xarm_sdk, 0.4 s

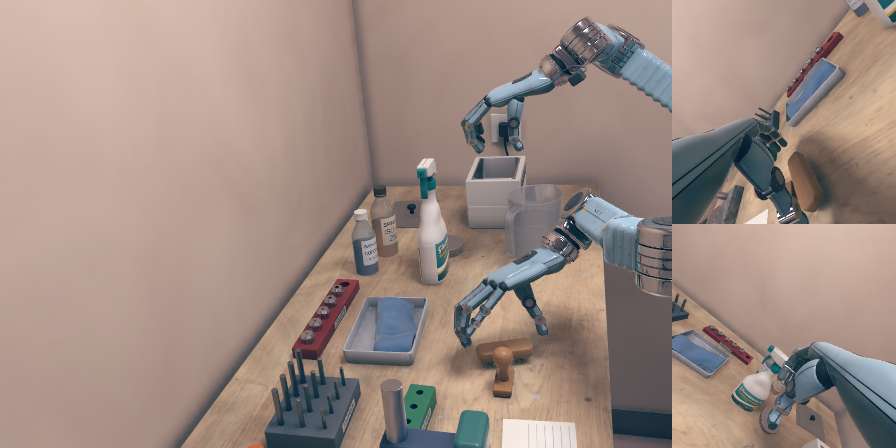R 537 -42 300, 0 0 -100, 100 0 0, 58, tips 16 52 128, 25 126 127, 7 126 127, -11 127 123, -27 130 106. L 507 268 60, -11 29 -95, -94 -34 0, 108, tips 16 -23 126, 25 -155 128, 6 -155 127, -11 -156 122, -28 -156 103. Camera 382 1293 714, 34 -86 -38, -94 -31 -13
right.set_servo_cartesian([537.2, -42.2, 300.1, 180.0, 0.2, 89.9])
right.set_gripper_position(454)
right.move_thumb(16.5, 51.7, 128.1)
right.move_index(24.7, 125.8, 127.4)
right.move_middle(6.6, 126.0, 127.4)
right.move_ring(-11.2, 126.9, 122.7)
right.move_little(-27.5, 129.5, 106.1)
left.set_servo_cartesian([506.6, 267.6, 60.2, -179.9, 18.1, -69.9])
left.set_gripper_position(850)
left.move_thumb(16.3, -23.1, 126.5)
left.move_index(24.7, -155.3, 127.5)
left.move_middle(6.4, -155.1, 127.5)
left.move_ring(-11.3, -156.1, 122.2)
left.move_little(-28.0, -155.8, 103.0)

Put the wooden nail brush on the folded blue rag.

right.set_servo_cartesian([537.2, -42.3, 300.1, 180.0, 0.2, 89.9])
right.set_gripper_position(456)
right.move_thumb(16.6, 51.4, 128.1)
right.move_index(24.7, 125.9, 127.4)
right.move_middle(6.6, 126.1, 127.4)
right.move_ring(-11.2, 126.8, 122.6)
right.move_little(-27.3, 130.0, 106.6)
left.set_servo_cartesian([506.1, 267.6, 32.2, -179.9, 18.1, -69.9])
left.move_thumb(16.2, -23.2, 126.5)
left.move_index(24.6, -155.2, 127.6)
left.move_middle(6.3, -154.9, 127.3)
left.move_ring(-11.3, -156.0, 122.0)
left.move_little(-27.6, -155.9, 102.5)
